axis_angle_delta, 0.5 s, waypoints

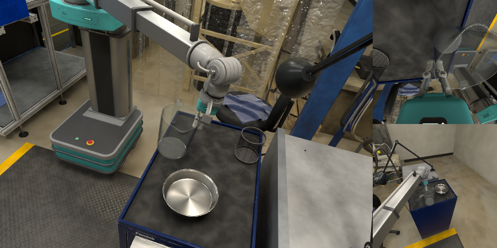R 656 790 124, 1 -20 -98, 15 -97 20, 3. Camera 1250 860 609, -76 -14 -63, -27 95 12

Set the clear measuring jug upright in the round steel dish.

position: -0.1 -0.1 6.9; rotation: -0.99 -0.09 -0.13 0.2; gripper: 0.0
